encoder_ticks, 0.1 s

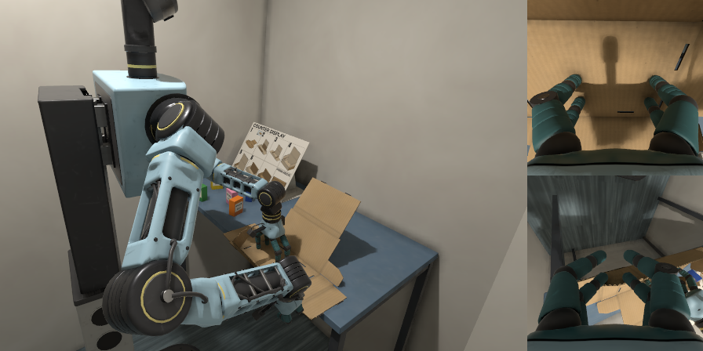R joints -46 38 10 118 63 -53 -101, 282 -278 831, 29 44 -85, -20 90 39, 22, tips 18 -19 131, 19 19 131, -19 19 131, -19 -19 131. L joints 36 -2 -72 70 28 -84 -21, 398 -69 818, 10 0 -100, -6 100 0, 89, tips 18 53 131, 19 -52 131, -19 -53 131, -19 53 131. Torso joints 811. Base. Camera -122 -760 1457, 51 76 -39, 84 -54 6
1530,2485,2160,3393,2767,1439,902,22,18,-19,131,19,19,131,-19,19,131,-19,-19,131,2456,2021,1233,2842,2366,1098,1812,89,18,53,131,19,-52,131,-19,-53,131,-19,53,131,811,0,0,2048

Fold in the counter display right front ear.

1627,2508,2121,3360,2768,1396,946,12,18,-14,131,19,13,131,-19,13,131,-19,-13,131,2451,2020,1227,2830,2361,1112,1811,90,18,53,132,19,-53,132,-19,-54,131,-19,52,131,810,0,0,2048
